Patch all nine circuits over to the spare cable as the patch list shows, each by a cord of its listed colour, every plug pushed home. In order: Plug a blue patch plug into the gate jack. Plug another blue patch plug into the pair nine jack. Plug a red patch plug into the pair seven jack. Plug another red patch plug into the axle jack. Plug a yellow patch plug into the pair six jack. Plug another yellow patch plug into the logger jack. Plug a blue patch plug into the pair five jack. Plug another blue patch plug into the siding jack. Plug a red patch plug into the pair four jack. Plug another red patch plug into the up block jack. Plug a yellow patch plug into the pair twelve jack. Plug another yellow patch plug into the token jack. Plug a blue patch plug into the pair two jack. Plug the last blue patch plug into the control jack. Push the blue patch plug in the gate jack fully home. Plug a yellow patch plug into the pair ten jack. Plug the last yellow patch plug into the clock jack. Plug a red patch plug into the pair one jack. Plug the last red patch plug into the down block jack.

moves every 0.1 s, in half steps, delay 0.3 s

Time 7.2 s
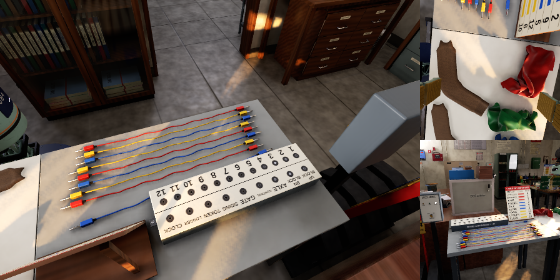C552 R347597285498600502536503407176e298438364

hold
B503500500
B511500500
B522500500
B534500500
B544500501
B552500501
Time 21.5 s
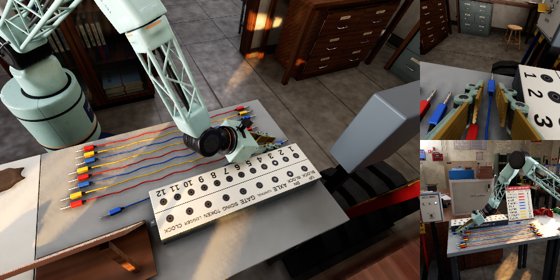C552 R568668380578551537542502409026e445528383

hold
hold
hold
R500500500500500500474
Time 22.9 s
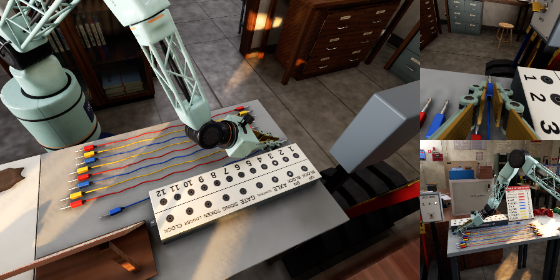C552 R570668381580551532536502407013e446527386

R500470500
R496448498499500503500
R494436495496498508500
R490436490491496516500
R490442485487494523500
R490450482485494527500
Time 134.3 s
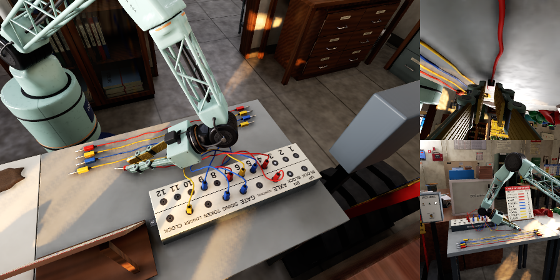C552 R443670352413549496505501400019e452532390

hold
hold
hold
hold
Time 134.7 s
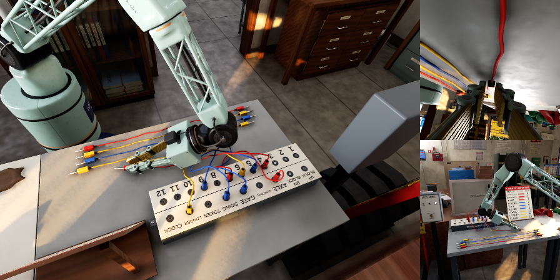C552 R444670352413549496505500400014e452532390

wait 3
R500490500
R503476501
R512458504
R522448507
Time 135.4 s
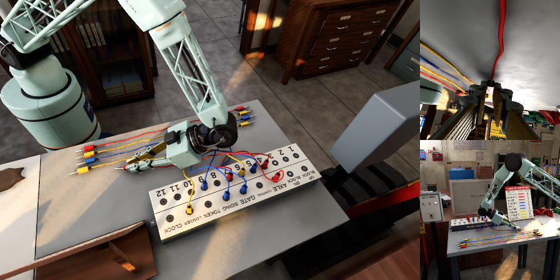C552 R444670352413549496505500400013e452532390

R542442512499500496500
R563442518499502491500
R584446523498504482500
R593454523497506475500
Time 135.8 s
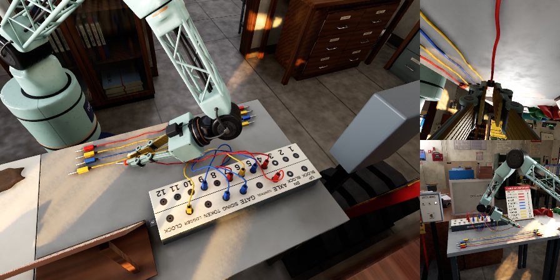C552 R448660353414551495505500400013e449525393

R599462524496508469500
R603466524495508465500
R605468523497508463500
R606470520497508461500
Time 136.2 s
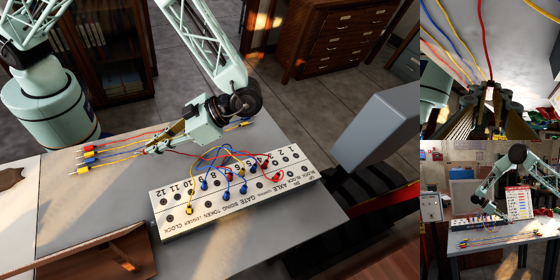C552 R467649358423564497502497400013e446518400

R606472517497508461500
R609472515496508459500
R611474514496508459500
R612474515497508456500
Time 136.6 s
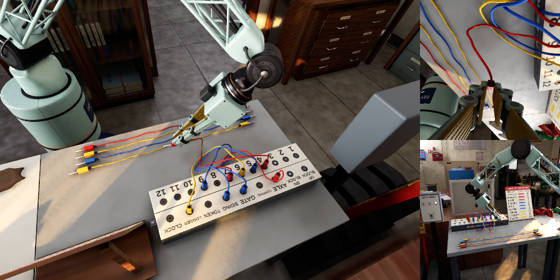C552 R489642363441581498495494400013e443512405

R611474514497506456500
R608472513497506456500
R608474509497508456500
R608474506497508456500
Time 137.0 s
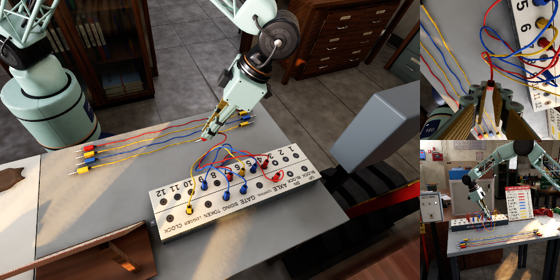C552 R513636365465594498488493401013e440508408

R608474506494508456500
R607476507494508456500
R608476509494506456500
R609476507496506455500
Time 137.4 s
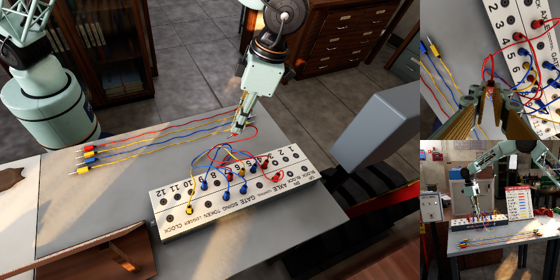C552 R535630367491600496481495402013e437504411

R609474500496506455500
R606476488496508455500
R602480472495506457500
R596486456495506457500
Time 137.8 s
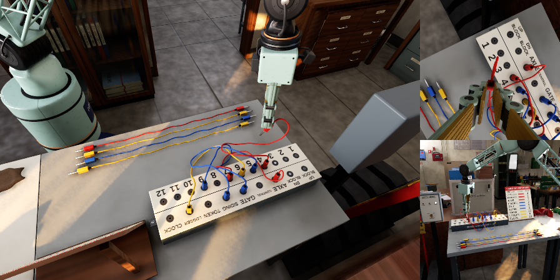C552 R557624368518598492475497403013e436502414

R577494440495506465500
R555500431496504473500
R536506436498502482500
R526508446
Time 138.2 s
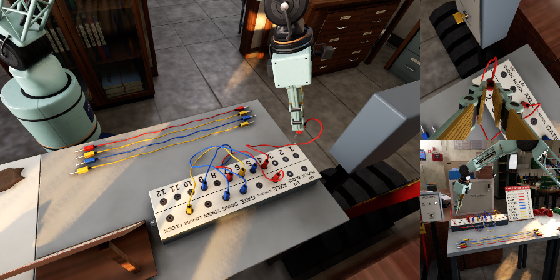C552 R576621360541591488470501405013e437504411

R514508461
R508508473
hold
R501500494
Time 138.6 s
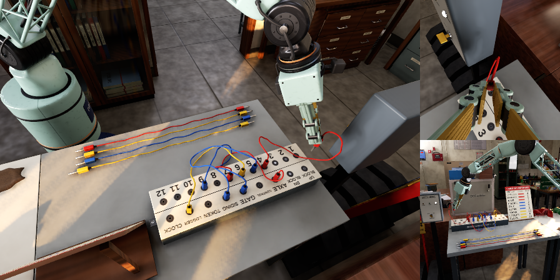C552 R582622349547588488470503405013e439509405

hold
hold
hold
R499512503
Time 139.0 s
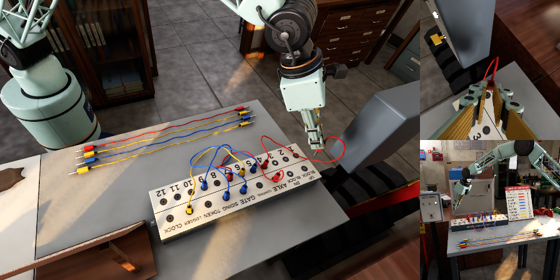C552 R582623347547587487469502405013e439509404

R499530503501500497500
R500546500
R498552497
R498554497
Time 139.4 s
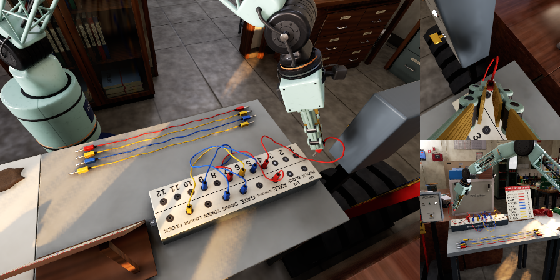C552 R582625348548587487469503405013e440510404

R498554501
R499546503
R499534503
R500524500
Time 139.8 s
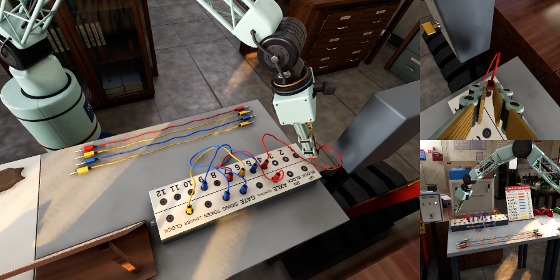C552 R582637347548587487469503405013e442513403

R500522500
R500524500
R500526500
R499534498
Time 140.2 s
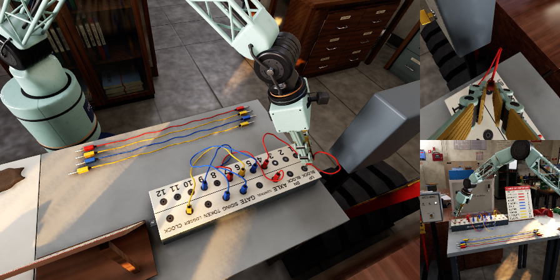C552 R582643347548587487469503405013e444515402

R499534498
R497534499
R497538499
R499532498
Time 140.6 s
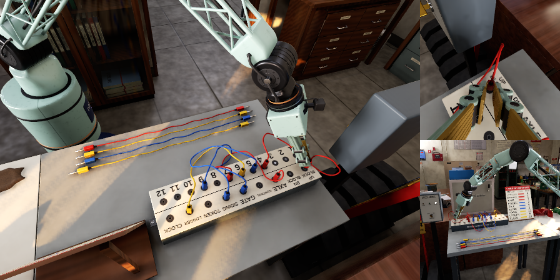C552 R582648348549586487469503405013e446517401

hold
R500512500
R498504501501500504500
R498502501
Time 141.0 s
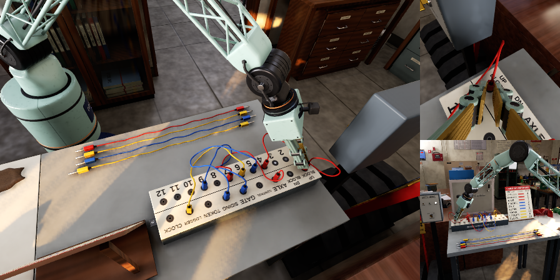C552 R582650348550585487469503405013e446518401

hold
hold
R498502501501500502514
R498502501501500502506
hold
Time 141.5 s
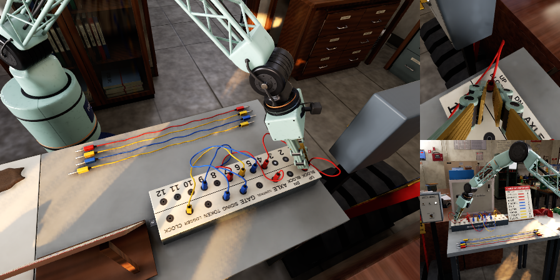C552 R582650348549586487469503405013e446518401

hold
hold
hold
R494498502
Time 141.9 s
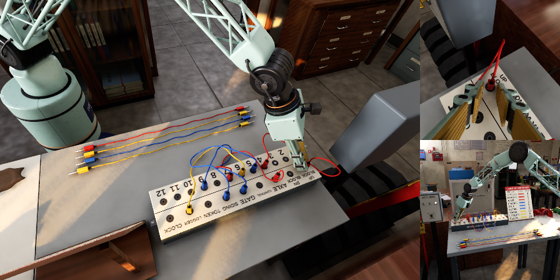C552 R582650348549586487469503405023e446518401

R480494506
R466494514
R456496521
R458506534
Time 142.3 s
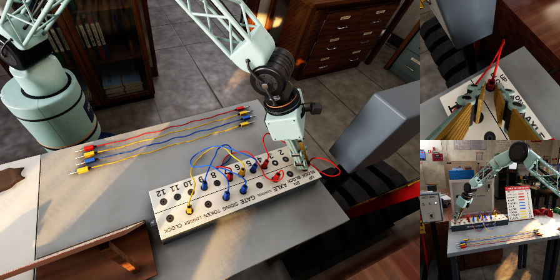C552 R581650348549586487469503405019e445517402

R470510548
R488512557
R502512559
R516506559
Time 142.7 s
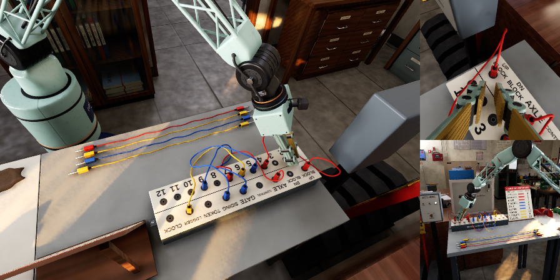C552 R573650353550586487469503405019e441510405

R527502557
R534500557
R535500554
R535504551
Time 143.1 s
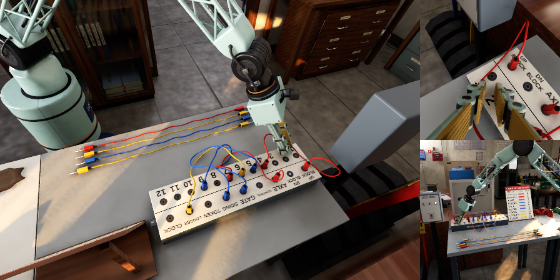C552 R574652366549586487469503405019e443510412

R536510548
R532516543
R525518534
R516514520
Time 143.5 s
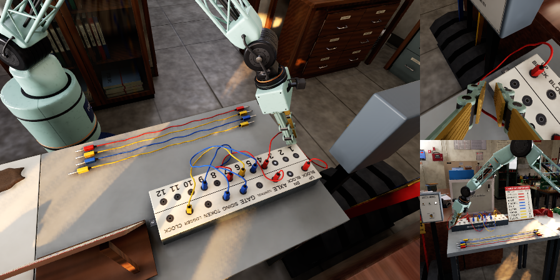C552 R581652377548587487469503405019e448513418

hold
hold
hold
hold
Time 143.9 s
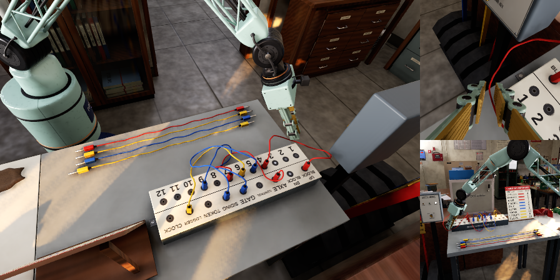C552 R586656383548587487469503405019e451516421

hold
hold
hold
R493488505499498503500
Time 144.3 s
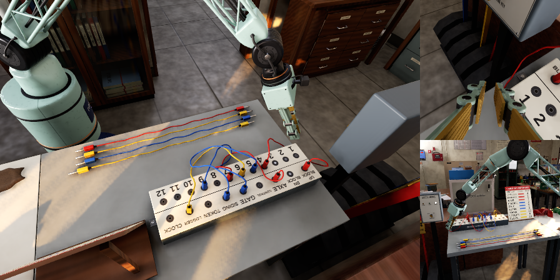C552 R586656383549586487469503405019e450516420

R486476507502496506500
R482466510505490511500
R481468508509484516500
R477466509512478518500
R471462510518474519500
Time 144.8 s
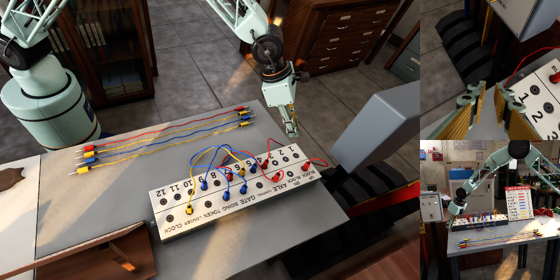C552 R583652384546588489472503404019e448513420

R466464511522470514500
R464470510526468509500
R459474514528466502500
R456480513529466497500
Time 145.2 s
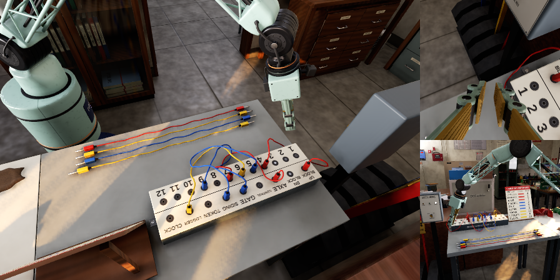C552 R578645386536593505489510401019e446512415

R450484515526468489500
R448490516526472482500
R445496518523476477500
R444506517520480472500
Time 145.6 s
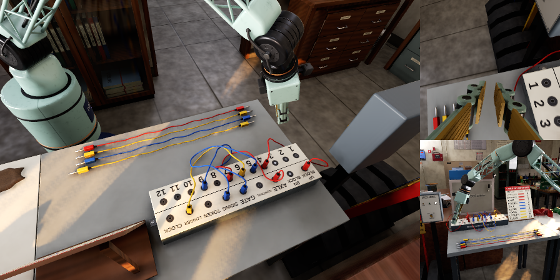C552 R569640389534590528512526404019e441510407

R446512520513484469500
R451516517507488468500
R456520521503492469500
R461524517500496471500
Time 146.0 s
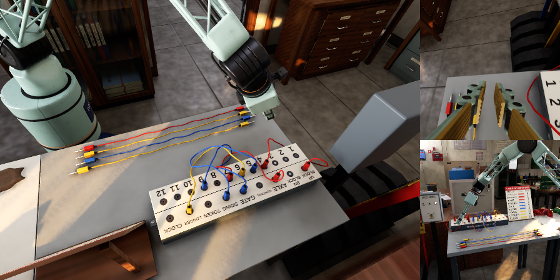C552 R558641393546578543531532410019e432504400

R464524518495498475500
R468528517490500475500
R471532518489502476500
R473536521485504479500
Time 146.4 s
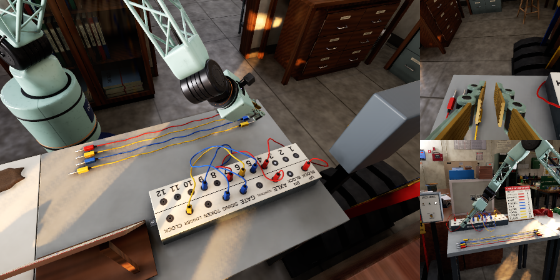C552 R549645397560566544540523411019e427501399

R476540521485504481500
R479546522487504487500
R482548517491504494500
R489540515
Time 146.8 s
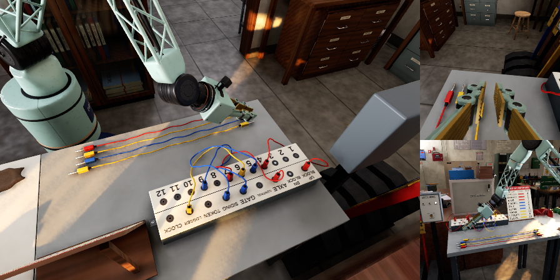C552 R543652402572559536540507409019e428501400

R494528509
R498516504500498500500
hold
hold
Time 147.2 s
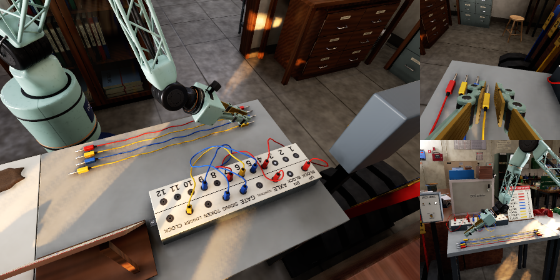C552 R540660404575558532538502408019e433505400

hold
R500508500
R499518503
R501526502
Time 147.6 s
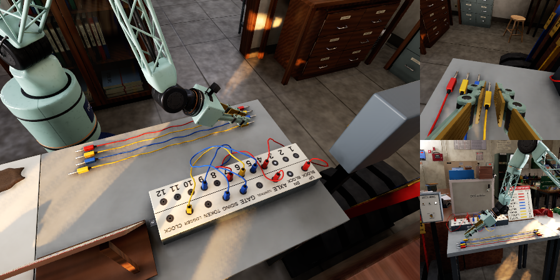C552 R540661405575558533539502408019e433505400

R500526500
R499524498
R497518499
R500508500
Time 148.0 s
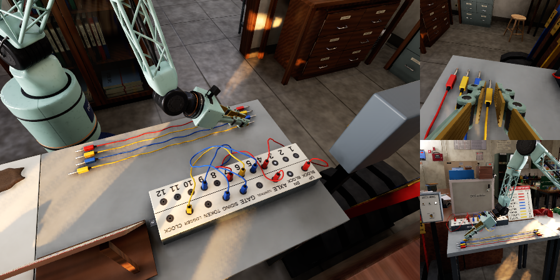C552 R540665405575558533539502408019e436509398

R500502500
hold
R500500500501500502481
hold
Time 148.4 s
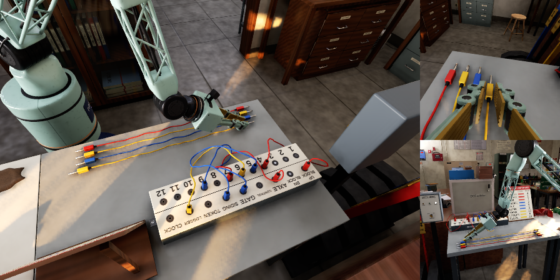C552 R540668405575558533539502408019e437510398

hold
hold
hold
hold
R498488501
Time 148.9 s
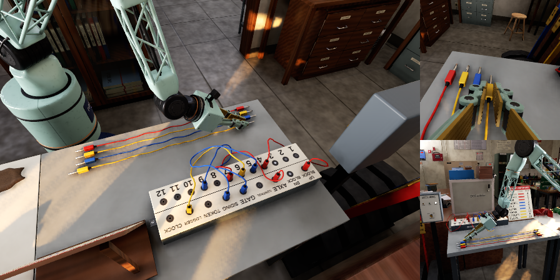C552 R540668405574558533539503408013e437510398

R497472499
R492454496498498501500
R485442489498498504500
R473434478493498512500
R463434464490496521500
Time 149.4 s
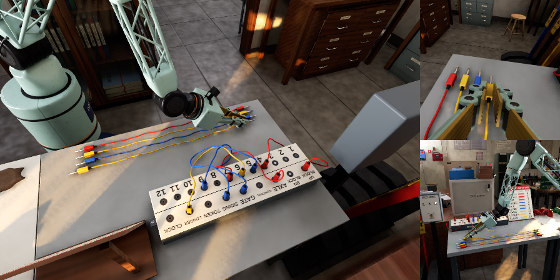C552 R539663405574558533539502408013e434506399

R463446460486496526500
R468460461486496526500
R474468462485496525500
R476470461486496522500
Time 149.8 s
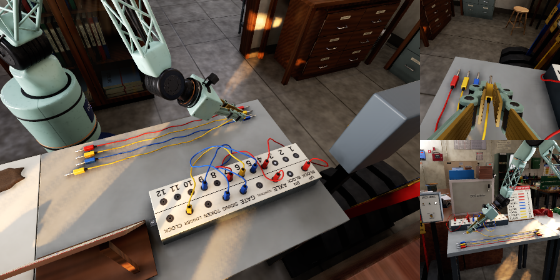C552 R533649398566568531541502409013e420493403

R477472463486498522500
R481476465487498523500
R481476465487498523500
R480478463487498523500
